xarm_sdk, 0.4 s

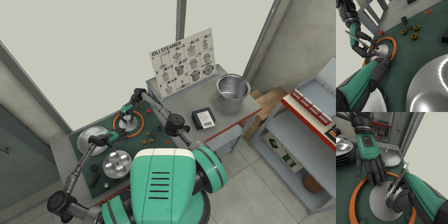R 627 -51 37, -33 14 -94, 41 91 -1, 20, tips 15 29 124, 23 64 125, 6 65 125, -10 40 66, -22 39 60. L 528 83 8, -4 7 -100, -49 87 8, 28, tips 56 -104 74, 26 -141 101, 4 -154 100, -17 -145 98, -39 -121 88. Base. Camera -116 91 1252, 46 -28 -84, -52 -86 0
right.set_servo_cartesian([627.3, -51.2, 37.4, -179.6, -20.7, 155.8])
right.set_gripper_position(178)
right.move_thumb(14.8, 29.3, 124.1)
right.move_index(23.4, 63.8, 125.1)
right.move_middle(6.1, 64.9, 125.1)
right.move_ring(-9.6, 40.4, 65.7)
right.move_little(-21.6, 39.3, 59.5)
left.set_servo_cartesian([528.1, 82.9, 7.7, 175.7, -0.1, -150.3])
left.set_gripper_position(250)
left.move_thumb(55.6, -104.1, 73.9)
left.move_index(26.3, -140.6, 100.6)
left.move_middle(4.4, -154.0, 100.0)
left.move_ring(-17.4, -144.7, 97.6)
left.move_little(-39.3, -120.6, 88.3)
base.move(0.0, 0.0, 0.0)

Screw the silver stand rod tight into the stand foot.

right.set_servo_cartesian([628.6, -50.5, 37.8, -180.2, -20.5, 154.7])
right.set_gripper_position(138)
right.move_thumb(14.9, 34.4, 124.1)
right.move_index(23.6, 63.3, 125.4)
right.move_middle(6.1, 67.7, 125.0)
right.move_ring(-9.6, 40.5, 65.3)
right.move_little(-21.4, 39.3, 59.7)
left.set_servo_cartesian([528.2, 83.1, 7.0, 175.1, -0.1, -150.3])
left.set_gripper_position(248)
left.move_thumb(55.7, -104.0, 73.9)
left.move_index(27.1, -143.5, 96.9)
left.move_middle(4.4, -154.0, 98.0)
left.move_ring(-17.8, -144.5, 98.3)
left.move_little(-40.4, -122.9, 85.0)
base.move(0.1, 0.0, 0.0)
